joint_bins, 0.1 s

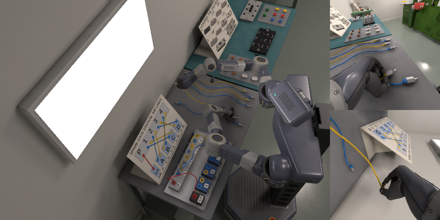R joints 78 77 -78 88 99 -41 -92, 602 -383 162, 78 -25 -57, 32 95 2, 0, tips 15 35 124, 16 57 125, 6 44 66, -10 41 60, -21 41 54. L joints -28 87 -117 53 -25 52 135, 256 -266 -4, -45 13 -88, 27 96 0, 0, tips 18 -35 106, 19 -55 107, 7 -44 69, -10 -40 61, -21 -40 55. Torso joints 543. Base. Camera 369 759 1633, 16 -53 -83, -98 -14 -11

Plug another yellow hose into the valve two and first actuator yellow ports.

128 128 128 128 128 128 128 1 128 128 128 128 128 128 128 128 128 128 128 128 128 128 128 128 128 128 128 128 128 128 1 128 128 128 128 128 128 128 128 128 128 128 128 128 128 127 128 128 128 128
